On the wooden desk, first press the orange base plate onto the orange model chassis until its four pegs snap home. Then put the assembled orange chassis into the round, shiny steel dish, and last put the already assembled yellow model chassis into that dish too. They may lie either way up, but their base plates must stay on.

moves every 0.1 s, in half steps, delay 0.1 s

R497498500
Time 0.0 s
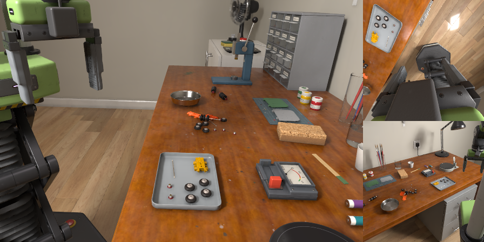C525 R456533347500600500427500432094e414430370

R497502500
R497514500e500518500
R497532500e498534501
R497546502e502546499
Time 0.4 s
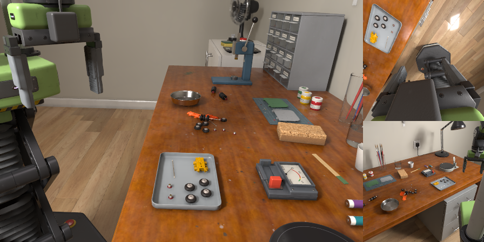C525 R456537347500600500427500432094e414434369

R498548501e503546498
R497542500e502544499
R497540500e500542500
R497538500e500540500
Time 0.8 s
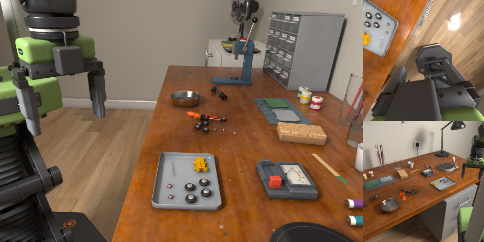C525 R456548347500600500427500432094e415443369

R497536500e500540500
R498528501e495536504
R498514501e494526505
hold
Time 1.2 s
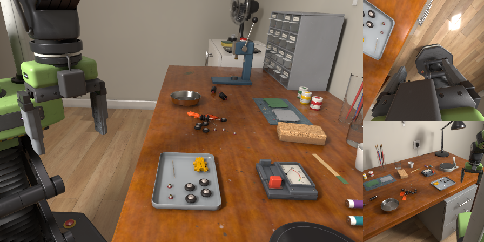C525 R456554347500600500427500432094e414450369

hold
hold
hold
R498500501500498500460
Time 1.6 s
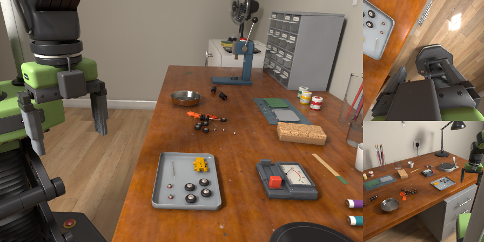C525 R456554347500600500427500432094e414451370

R507500512499494498460
R519500528498486497460
R536502548496476495465
R550504562495468494500
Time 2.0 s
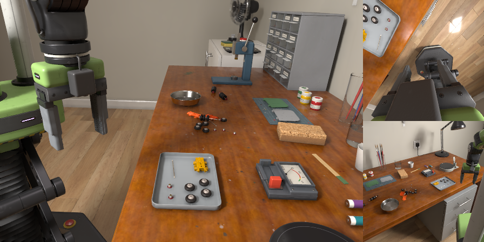C525 R459555351501600499432500426063e415451371

R560504575494462492500
R562504581496458491500
R563502583496458491500
R565502581497458490500
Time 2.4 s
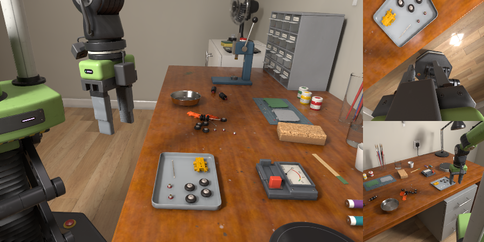C525 R475556370508600496460500408049e423453380

R564504584497458490500
R564504584497458490500
R564504584499458488500
R564502584499458488500
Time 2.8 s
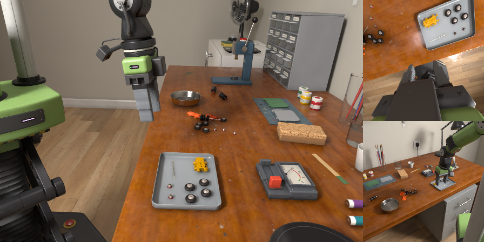C525 R487557386515599498487500401049e428456385

R564502584500458490500
R563502585501458489500
R563504585501458489500
R563502585503458490500
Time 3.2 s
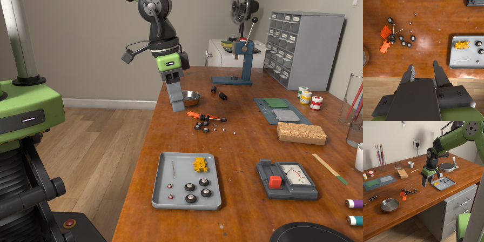C525 R504559406523597505523500403049e437464395

R563502585504458489500
R563504585504458489500
R563506585506458491500
R562508584506460491500
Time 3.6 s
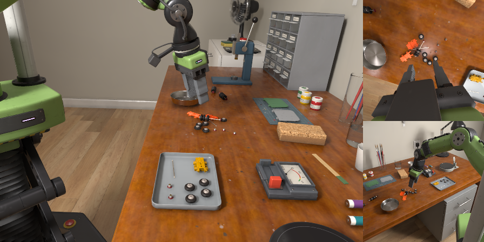C525 R516560423526596514549500413049e443472400

R551516569506466491500
R537522555505474494500
R522528531504484495500
R509530511
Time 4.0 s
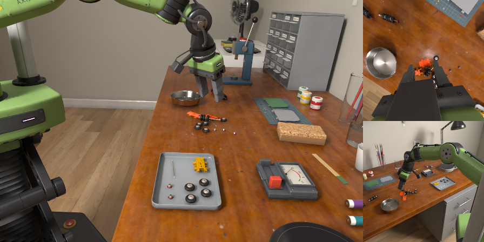C525 R527564437525594524568500427049e451487407

R500518500
R497504500
hold
hold
hold
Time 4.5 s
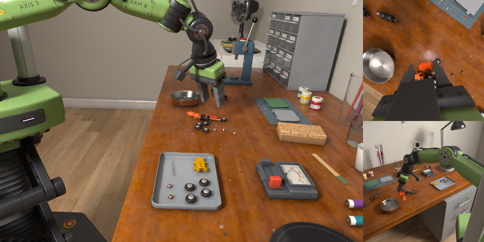C525 R527568437526593524569500427049e452492408

hold
R494494499
hold
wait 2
R499504498506498495500
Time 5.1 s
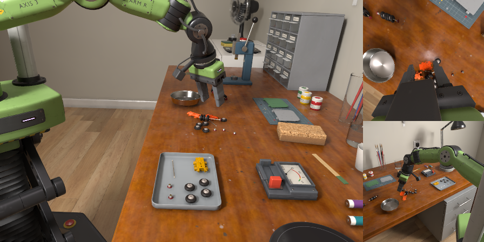C525 R527568437526593524569500427049e452491408

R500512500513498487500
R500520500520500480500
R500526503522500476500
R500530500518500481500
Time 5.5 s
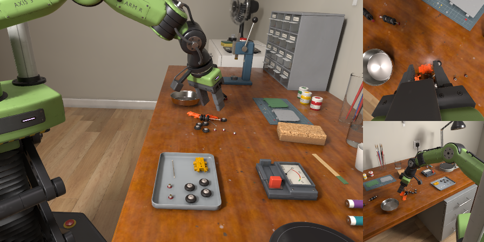C525 R528572437538585536569500428049e451489400

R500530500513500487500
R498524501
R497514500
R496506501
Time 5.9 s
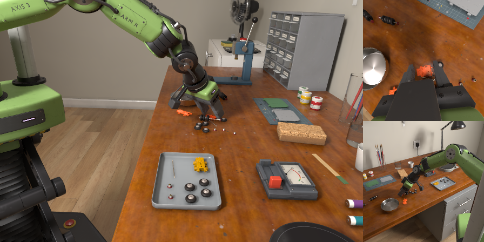C525 R528577437543581540569500428049e452492397

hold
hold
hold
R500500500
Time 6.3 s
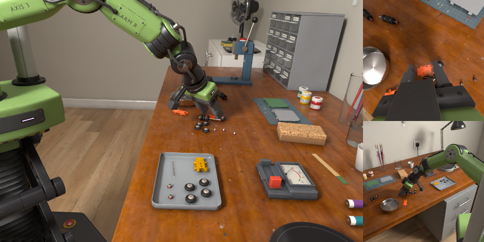C525 R528578438543581540569500428049e452492397

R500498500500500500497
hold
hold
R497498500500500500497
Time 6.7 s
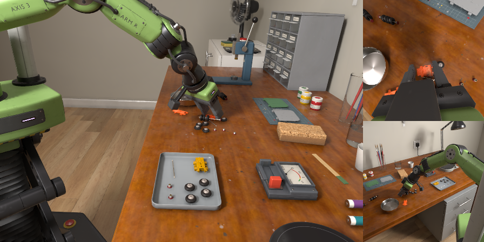C525 R528578438543581541569500428046e452492397

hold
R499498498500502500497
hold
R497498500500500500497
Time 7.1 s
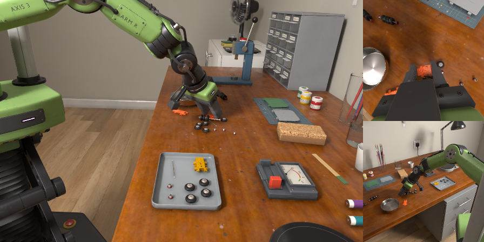C525 R528578437543581540568500427040e452492397

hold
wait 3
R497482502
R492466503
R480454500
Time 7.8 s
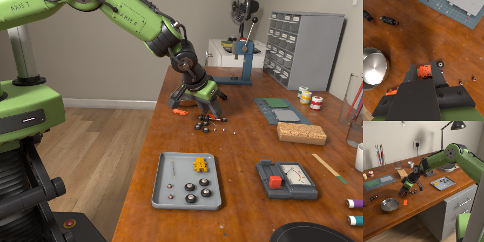C525 R528576438543581540569500427039e452491397

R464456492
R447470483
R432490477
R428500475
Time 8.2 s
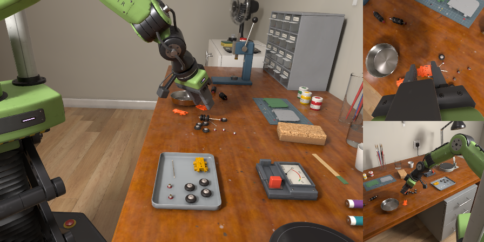C525 R519569435543581540568500427039e448480395

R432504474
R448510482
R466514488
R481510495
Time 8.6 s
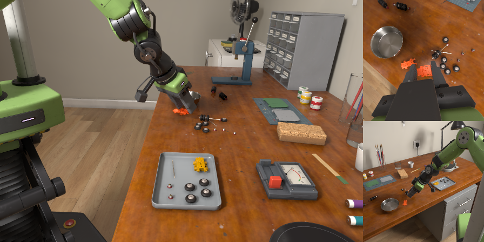C525 R506571431543581540569500427039e443473390

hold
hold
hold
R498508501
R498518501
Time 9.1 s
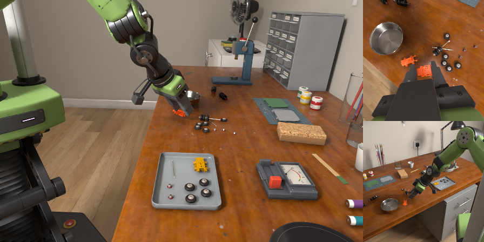C525 R505573430543581540569500427039e444474390

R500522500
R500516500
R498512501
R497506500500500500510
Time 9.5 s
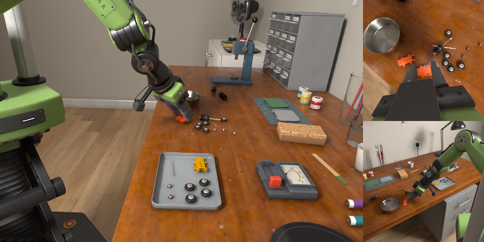C525 R506577430543581540569500427039e445477390

R497502500
hold
hold
hold
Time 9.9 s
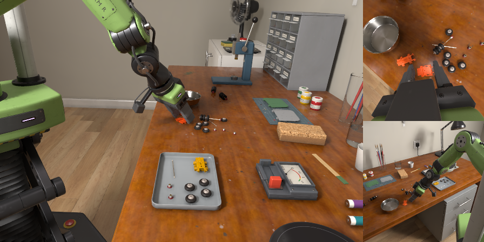C525 R505578430543581540569500427049e446478390

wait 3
R498498501
hold
hold
R498478501
R498460504498504501475
R498458504495516504500
R496468508491532512500
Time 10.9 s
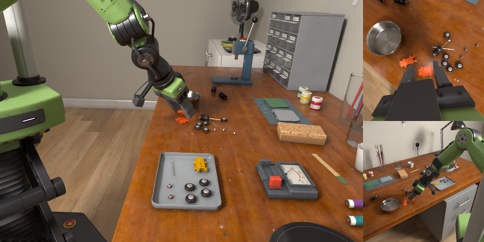C525 R505572431543582537565500424049e443472392

R499480511489546519500
R498490514487556523500
R495496516488562524500
R493496518489564526500
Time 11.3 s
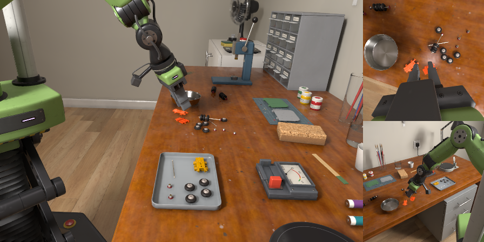C525 R505570433540590517536501407024e441469402

R491496517493564528500
R490494520497562530500
R490494520502562529500
R490494523503562528500
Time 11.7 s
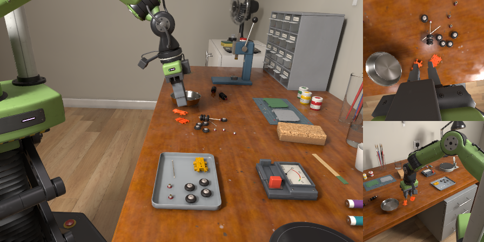C525 R504569438521598497483501401024e443476417

R490496523507560525500
R490496523510556523500
R492496519509544518500
R494496512506530511500
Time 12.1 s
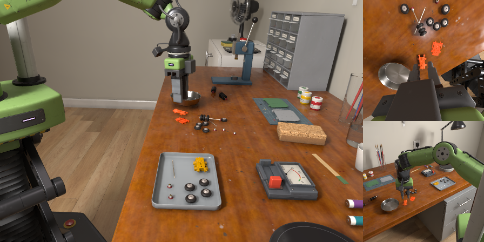C525 R502568443502600499445500416024e447485422

R495496506504514505500
R497496502501504502500
hold
hold
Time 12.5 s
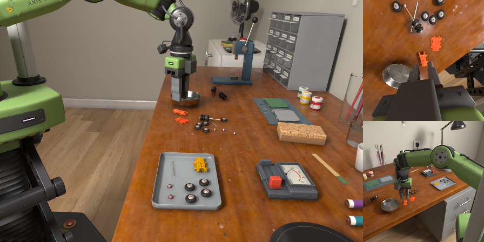C525 R502568444500600500440500420024e447487423

R497518500
R497538500
R499546498
R500542500
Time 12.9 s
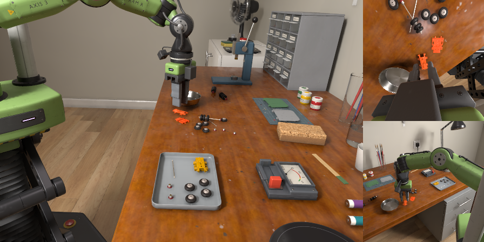C525 R502575444500600500440500420024e449491423

R498530501
R497516500
R497506500
hold
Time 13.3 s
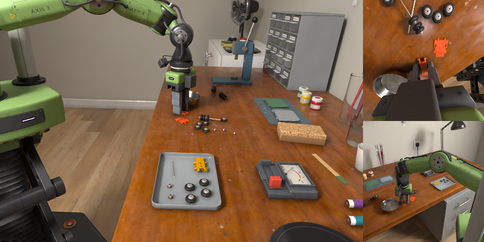C525 R502579444500600500440500420024e449493423

hold
R496506498500500500476
hold
hold
hold
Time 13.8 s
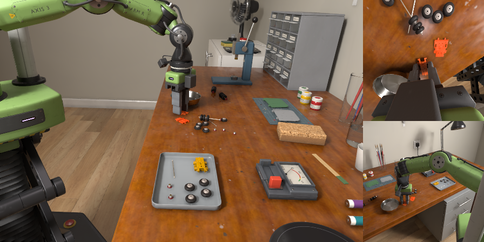C525 R502579444500600500440500420024e449493422

hold
R497506500
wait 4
R497496500
R497482500
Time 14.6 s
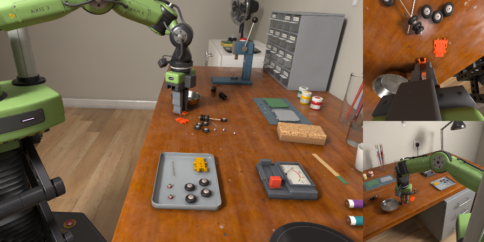C525 R502579444500600500440500420016e449493423

R498460497
R498440494
R501444482500504500500
R506464462500510500500
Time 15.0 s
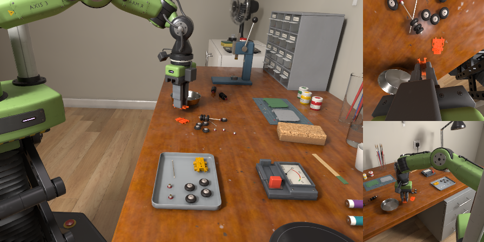C525 R503570443500600500440500420016e448487421

R510484444500516500500
R513494435500518500500
R511498439500516500500
R509500453500512500500
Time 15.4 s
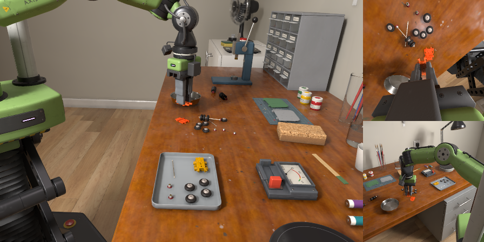C525 R506568431500600500431500428016e449486414

R504500472500508500500
R499498488
hold
hold
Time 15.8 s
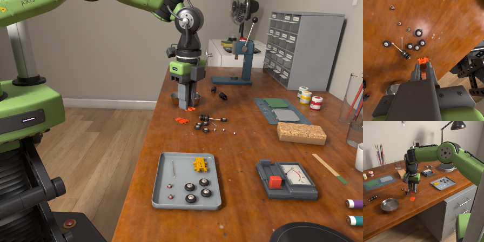C525 R507568426500600500427500431016e449486412

hold
R494506505
R489518509
R487526510
R487526510500502500500
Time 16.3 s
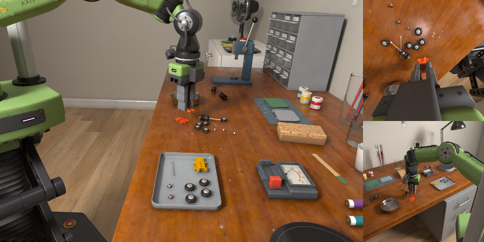C525 R506570427500600500427500431016e450486412

R490524507
R494518502
R496512501
R497508500
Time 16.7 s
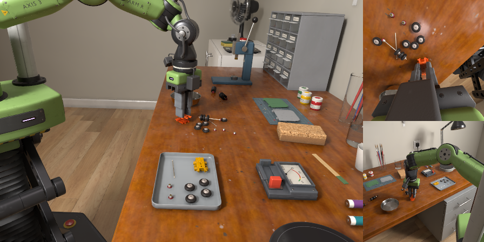C525 R504576428500600500427500432016e450489412

R497506500
R497504500
R497502500
R497500500
